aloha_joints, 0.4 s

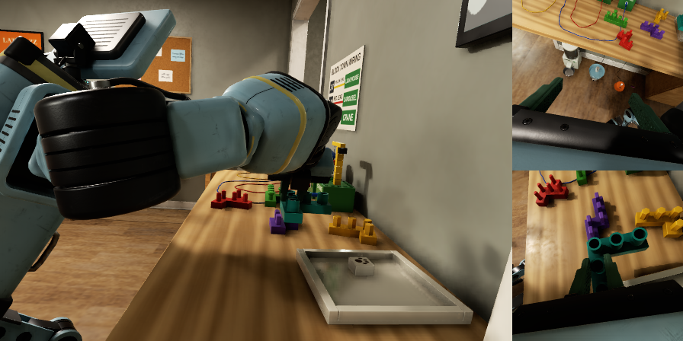R joints 102 106 -58 114 -54 64 -40, 429 -452 121, 46 48 -75, 72 -69 -1, 22. L joints 112 79 -11 143 -60 89 34, 318 251 263, 56 -46 -69, -64 -77 0, 110. Torso joints 279. Base. Camera -71 -847 269, 70 70 -16, 71 -70 6
[1.952, 1.371, -0.194, 2.499, -1.051, 1.556, 0.601, 1.00, 1.777, 1.850, -1.004, 1.992, -0.944, 1.108, -0.706, 0.20, 0.279, 0.000, 0.000, 0.000]

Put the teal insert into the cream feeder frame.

[1.954, 1.370, -0.194, 2.498, -1.051, 1.558, 0.602, 1.00, 1.723, 1.898, -0.980, 2.030, -1.105, 0.956, -0.404, 0.09, 0.279, 0.000, 0.000, 0.000]
